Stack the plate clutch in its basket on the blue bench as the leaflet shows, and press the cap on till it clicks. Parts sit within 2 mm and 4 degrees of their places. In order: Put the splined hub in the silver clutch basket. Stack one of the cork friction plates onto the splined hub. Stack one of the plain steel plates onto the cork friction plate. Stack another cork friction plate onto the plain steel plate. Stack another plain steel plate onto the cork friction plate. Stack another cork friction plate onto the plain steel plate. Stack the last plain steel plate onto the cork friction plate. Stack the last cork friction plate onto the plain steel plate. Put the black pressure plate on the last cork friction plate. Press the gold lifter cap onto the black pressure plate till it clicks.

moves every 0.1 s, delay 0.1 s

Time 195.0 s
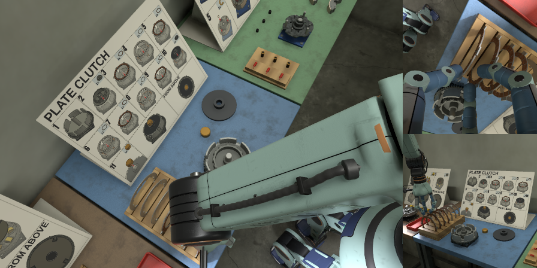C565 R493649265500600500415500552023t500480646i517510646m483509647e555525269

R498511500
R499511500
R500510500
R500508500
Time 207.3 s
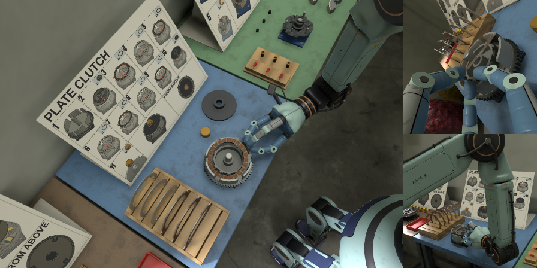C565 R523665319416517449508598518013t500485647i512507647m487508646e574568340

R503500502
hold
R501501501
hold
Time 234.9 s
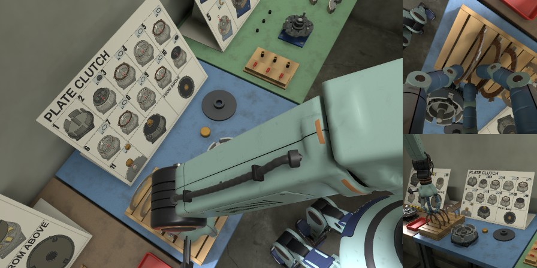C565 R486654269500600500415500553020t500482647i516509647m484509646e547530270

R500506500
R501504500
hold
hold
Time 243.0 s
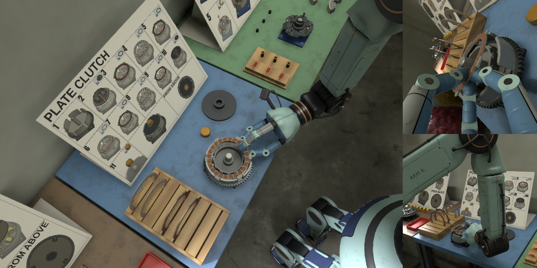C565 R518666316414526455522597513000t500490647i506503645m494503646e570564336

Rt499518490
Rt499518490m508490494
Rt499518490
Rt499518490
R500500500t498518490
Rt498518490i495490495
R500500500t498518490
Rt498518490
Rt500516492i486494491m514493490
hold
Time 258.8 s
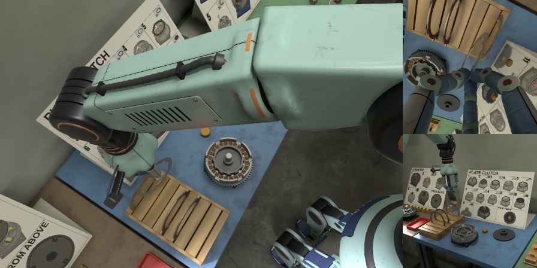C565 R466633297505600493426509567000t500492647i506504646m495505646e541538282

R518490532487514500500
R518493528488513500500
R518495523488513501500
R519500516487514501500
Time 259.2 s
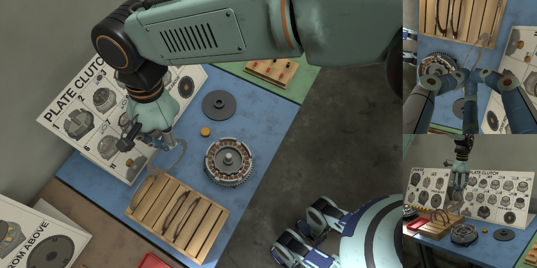C565 R474629309500596473441521578000t500492647i506504646m495505646e547536290

R520505511487514500500
R520507508488513500500
R519507506488513501500
R519507505487514501500
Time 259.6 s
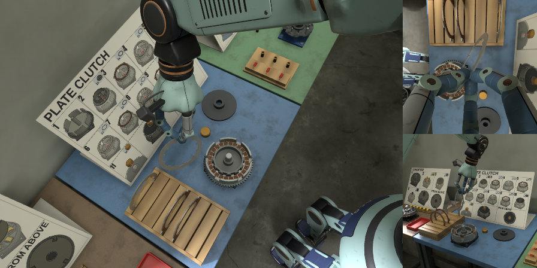C565 R482632311491590457457536583000t500492647i506504646m495505646e552535296

R520507505487514500500
R520508505487514500500
R520509505487513501500
R520509505487513501500
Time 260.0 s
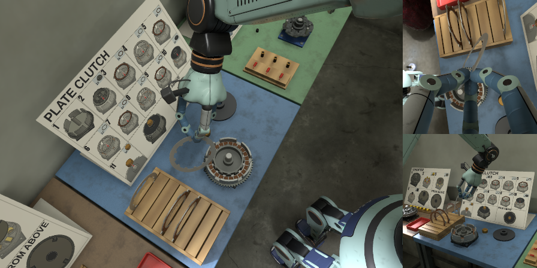C565 R490634313480581444472550582000t500492647i506504646m495505646e556535300

R519509504487514501500
R519508504487514500500
R520508504487513500500
R520508504488513501500
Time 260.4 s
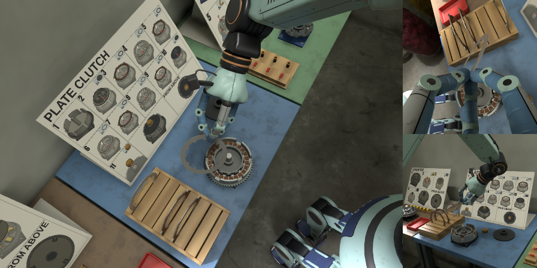C565 R499638314465567435490567574000t500492647i506504646m495505646e561536307

R519507504488513501500
R520508504487514501500
R520509504487514501500
R520509504487513500500
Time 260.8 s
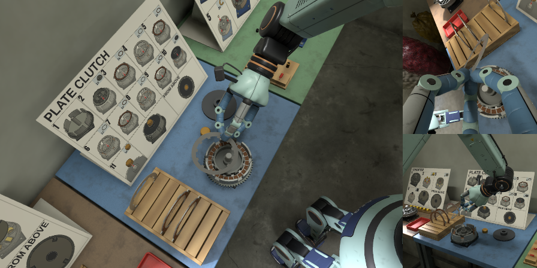C565 R507641316449553432502579561000t500492647i506504646m495505646e566538313

R520509503488513500500
R520509503488513501500
R519509503487513501500
R515512502487514501500
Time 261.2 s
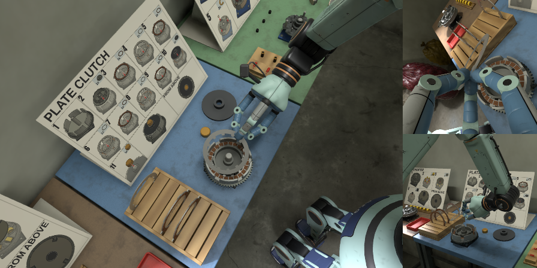C565 R515645317435539435511590543000t500492647i506504646m495505646e570543321

R510515501488514501500
R506517500488513500500
R503520499488513500500
R501518499489512501500
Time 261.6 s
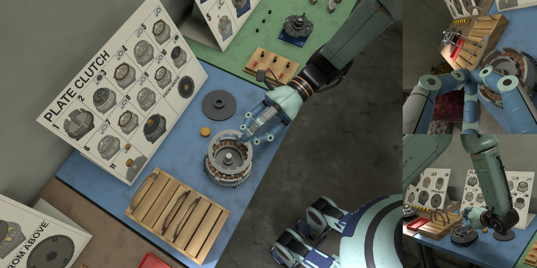C565 R518652317422527444517596523000t500492647i506504646m495505646e572551329

R500515499491510501500
R500511500493507500500
R501507500495505500500
R501504500498503500500
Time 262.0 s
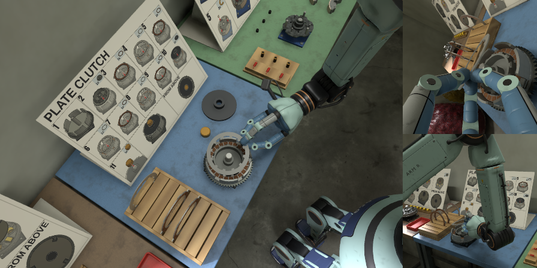C565 R518657317415520451518598510000t500492647i506504646m495505646e572558334

hold
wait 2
R500501500
R500503500
R500505499499500499500
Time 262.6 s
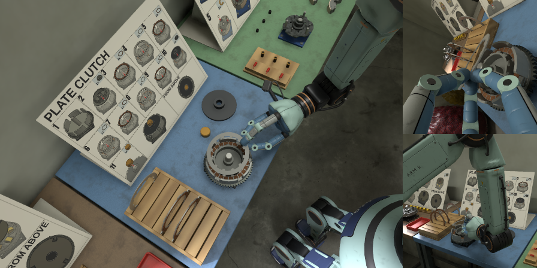C565 R518658317415520452518598509000t500492647i506504646m495505646e572559334

R500506499499500498500
R500507499
R500508499500499498500
R500508500
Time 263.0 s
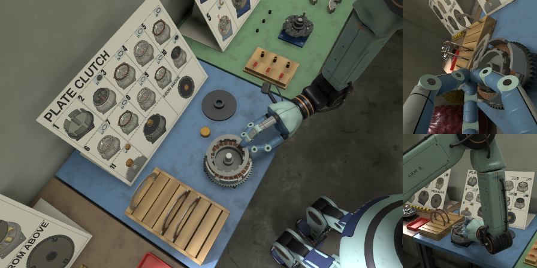C565 R518661317415521452520598508000t500492647i506504646m495505646e571561335

R500508500
R500507500
R500506500
R500505500
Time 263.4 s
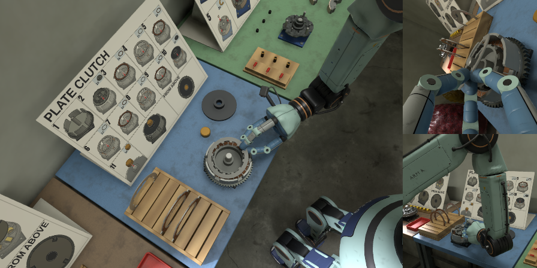C565 R518663317416522451521597509000t500492647i506504646m495505646e571563336

R500503500
R500502500
hold
hold
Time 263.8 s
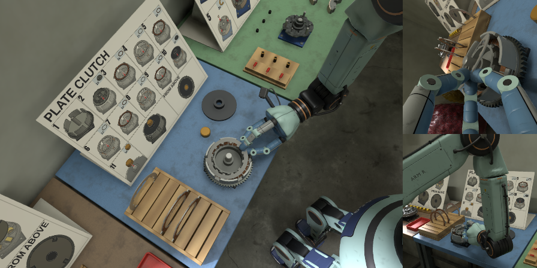C565 R518665317416522451521597509000t500492647i506504646m495505646e571565337

hold
Rt500507496i492495495m508494495
Rt500501500i499500500m501500500
Rt500498500i502501500m498501500
Rt500496500i503502500m496502500
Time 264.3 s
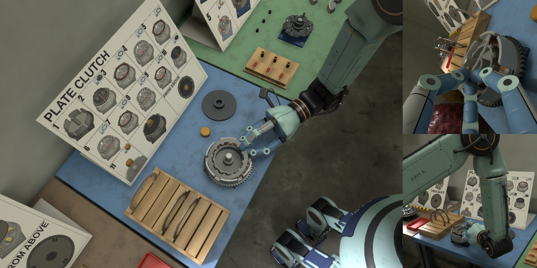C565 R518665317416522451521597509001t500491647i507505647m494505647e571565337

Rt500496499i503501499
Rm497501500
hold
hold
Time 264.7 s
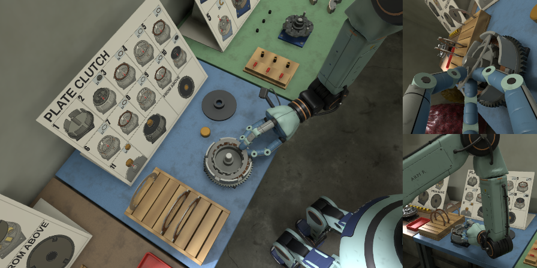C565 R518665317416522451521597509008t500487647i510507646m491507647e571565337

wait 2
R501500500
R502500501
R504500503
R505500503
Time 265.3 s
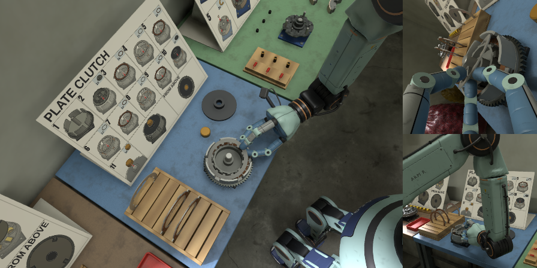C565 R519665317416522451521597509009t500486647i510507646m490507647e571565337

R506500503
R506500504
R507500504
R507500504m499500500
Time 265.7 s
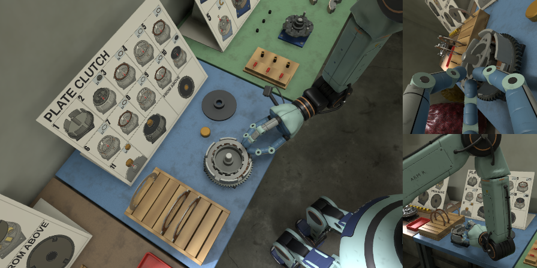C565 R521665318416522451521597509009t500486647i510507646m490507647e574565338

R506499504i501500500
R505500503
R503500502
R502500502
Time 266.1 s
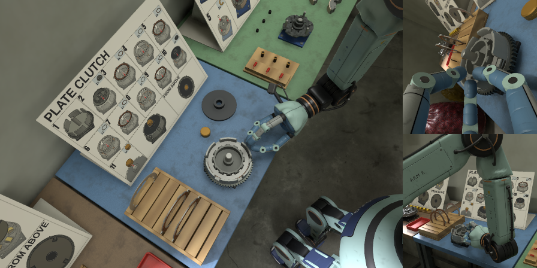C565 R524665320416522451521597509010t500486647i511507646m489507647e576565339

R501500501m499499500
hold
hold
R499496500502498500500t500495500i505502501m496503500
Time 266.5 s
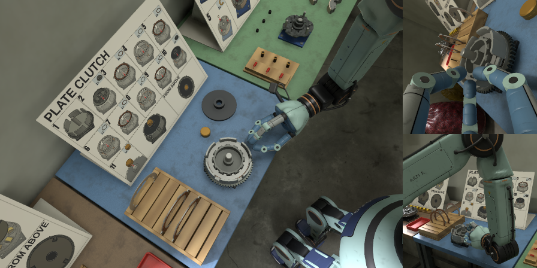C565 R524665320416522451521597509010t500486647i511507646m489506647e576565339

R499492500504495500500m496503500
R499487500507492500500
R499484499509490500500t500499500m498501500
R497481498511488500500
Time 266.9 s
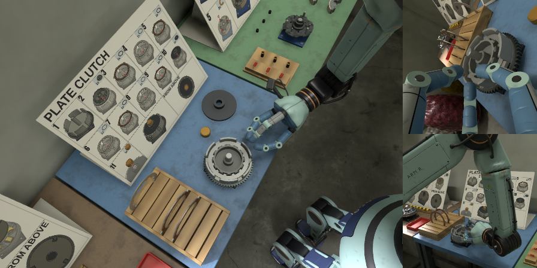C565 R524660320422528445520596520020t500482647i516509647m485509647e575558335

R496479497512486501500
R493481494513485501500
R490484490513486501500
R486487487513486501500
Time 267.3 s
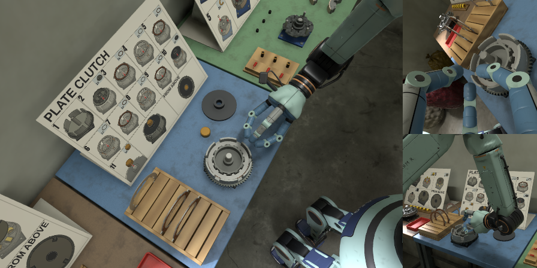C565 R522653318433538437514591539020t500482647i516509647m485509647e573550328

R484490484512486500500
R483491483512486500500
R482490482513486501500
R483490482513486501500
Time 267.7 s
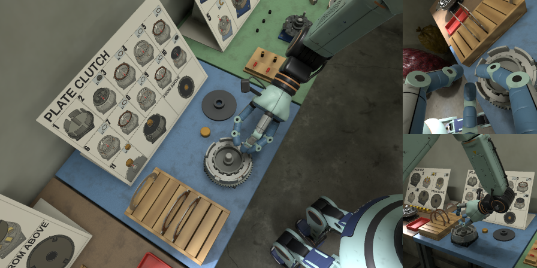C565 R514648310448552432502580560020t500482647i516509647m485509647e567540315

R483491482513486500500
R483492483512486500500
R482492482512486501500
R482491482513486501500
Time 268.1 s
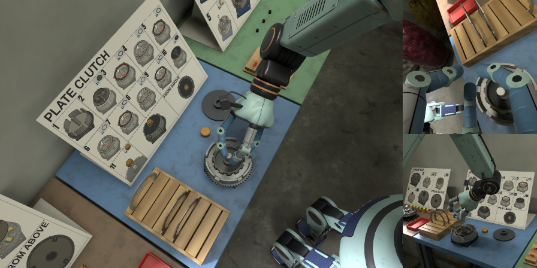C565 R507645302463565434487567573020t500482647i516509647m485509647e563534305

R482491481513487501500
R483492480513487501500
R483494481512486501500
R483497482512486501500
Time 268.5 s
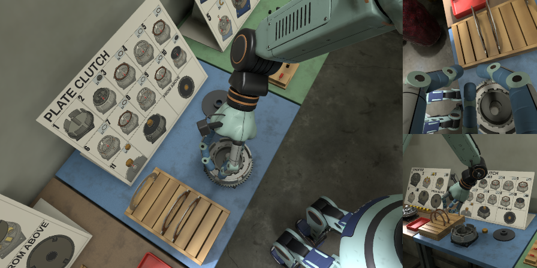C565 R499642294476577441471552580020t500482647i516509647m485509647e561529295

R484499483513486500500
R485499483513486500500
R486500483513486501500
R486501484513486501500
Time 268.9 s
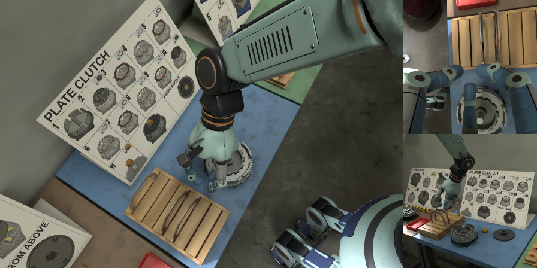C565 R493642287487588454453536581020t500482647i516509647m484509647e557528288

R486501484512487501500
R485501483512486501500
R485501483513486501500
R486501482513486501500
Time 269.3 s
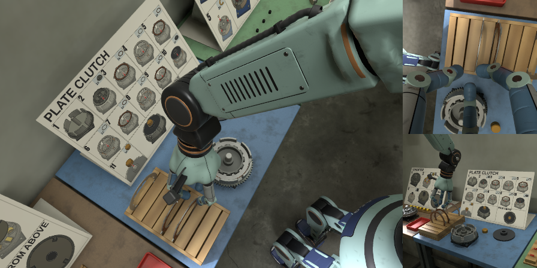C565 R487643282494594467438523575020t500482647i516509647m484509647e555528283

R487502482513486501500
R489504485513487500500
R490506488512487500500
R492508491511488501500
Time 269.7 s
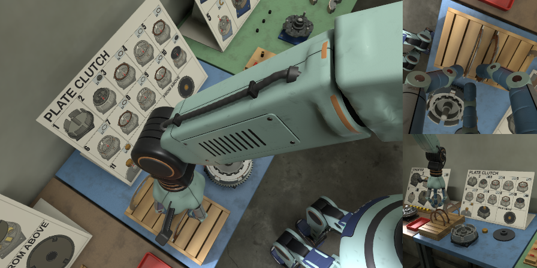C565 R481645275500599488422508562020t500482647i516509647m484509647e549529275

R495508494509490501500
R498508496507493501500
R500506498505495501500
R501503500502497500500
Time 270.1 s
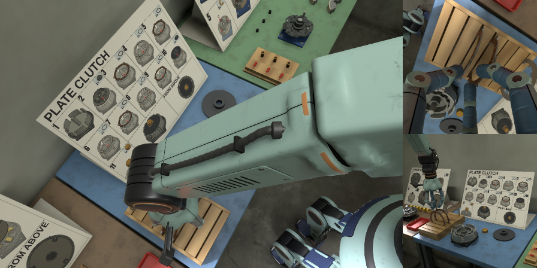C565 R479648273500600499415500553020t500482647i516509647m484509647e547530272

hold
hold
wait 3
R501501500
hold
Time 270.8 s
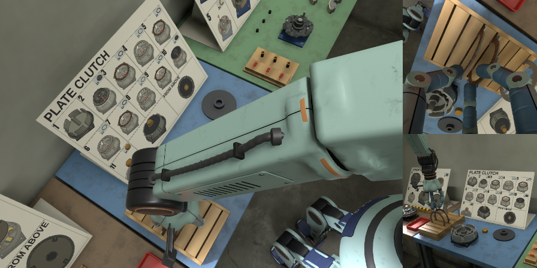C565 R480648274500600499415501552020t500482647i516509647m484509647e547530272

R500500500
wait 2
R500503500501500500500
R500506500
R500509500501500500500
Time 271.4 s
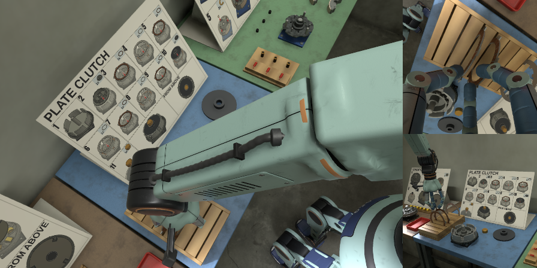C565 R480649274500600500415500552020t500482647i516509647m484509647e546531272

R499510500
R499510500
R500509500
R500508500
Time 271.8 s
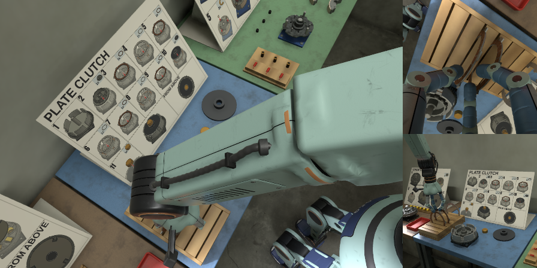C565 R480654274500600500415500552020t500482647i516509647m484509647e544533272

R500505500
R500503500
hold
hold
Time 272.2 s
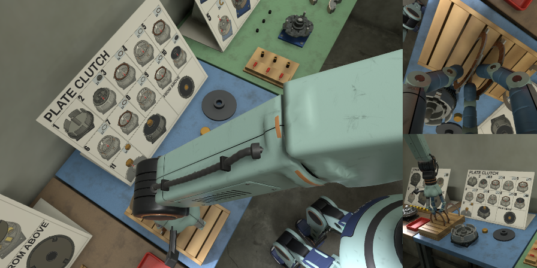C565 R480656274500600500415500552020t500482647i516509647m484509647e543533272

hold
Rt500505500i494497500m504497500
hold
Rt500505500i494497499m505497500
Rt500505500i494497499m505497500
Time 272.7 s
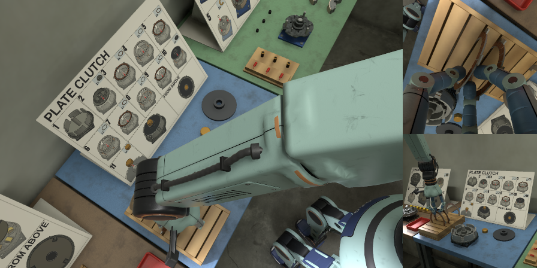C565 R480656274500600500415500552010t500486647i511506647m488507647e543533272

Rt500505500i495497500m505497500
Rt500505500i495497500m505497500
Rt500500499i500500499m506497499
Rt500504498i496497497m504497497
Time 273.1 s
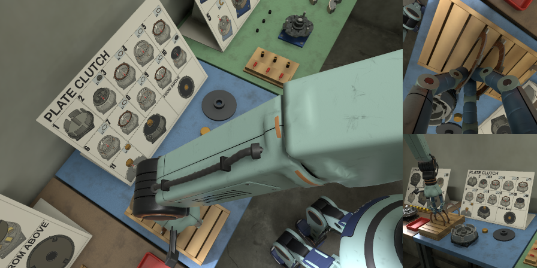C565 R480655274500600500415500552003t500489648i507505648m492505648e543533272

Rt500509495i490493493m509494493
Rt500515493i484490490m513491490
Rt500515492i484490489m514490490
Ri485490490
Ri485490489
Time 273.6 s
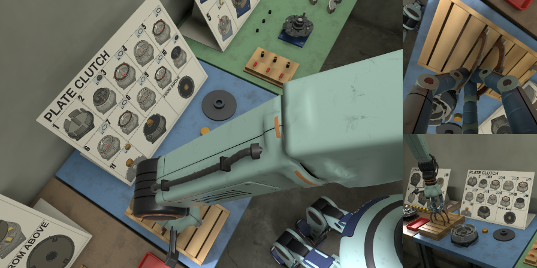C565 R480656274500600500415500552000t500490647i505504646m494504646e543533272

Rt500513493
hold
R500496500m515491490
R500490500
R500483500
R500475500
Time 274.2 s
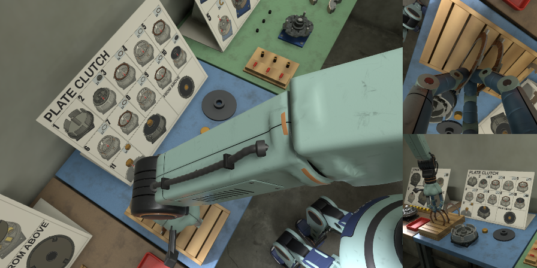C565 R480653274500600500415500552000t500490647i505504646m494504646e544533272

R501471501500501500500
R503471504498502500500
R506475510496505500500
R509481517493508500500
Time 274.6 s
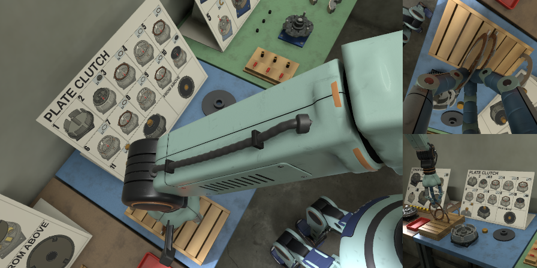C565 R481639276499600498417501556000t500490647i505504646m494504646e552527272

R512487522490510499500
R515491526489512499500
R516493528488513500500
R516494529488514500500
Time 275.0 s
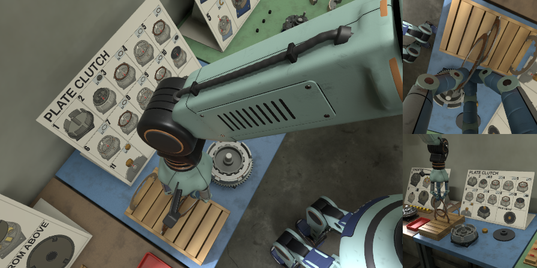C565 R487635286497598482428511568000t500490647i505504646m494504646e559524278

R515494528488514500500
R515496525488513500500
R514499521488513500500
R511503516488513499500
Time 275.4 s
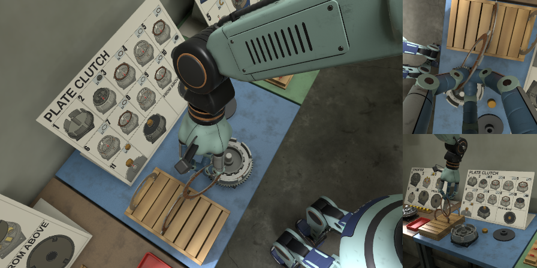C565 R493633295492594467441522578000t500490647i505504646m494504646e562524283

R510506512488513499500
R510507511488513500500
R511507510488513500500
R512508510488513500500
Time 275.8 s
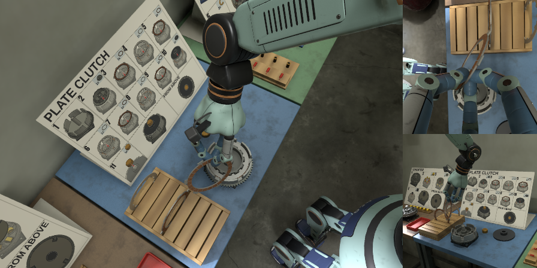C565 R499635300482585451459539583000t500490647i505504646m494504646e564526291

R511508510488513500500
R511507510488514500500
R511507510488514500500
R511507510488513500500
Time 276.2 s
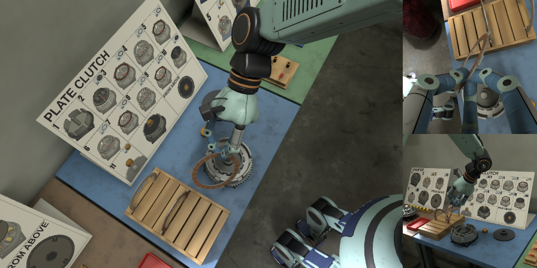C565 R503638304472577442474552581000t500490647i505504646m494504646e564528296

R511507510488513500500
R511507510488513500500
R511507510488513500500
R511508510488513500500
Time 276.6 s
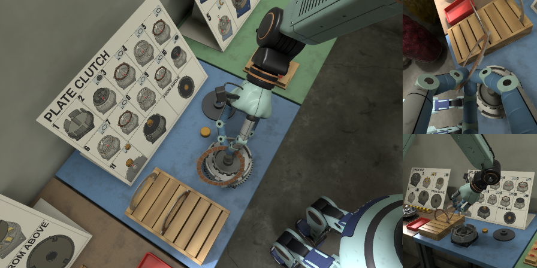C565 R508641308457564436491568573000t500490647i505504646m494504646e566532305

R511507510488513500500
R512508509488513500500
R512508509488513500500
R511508509488513500500
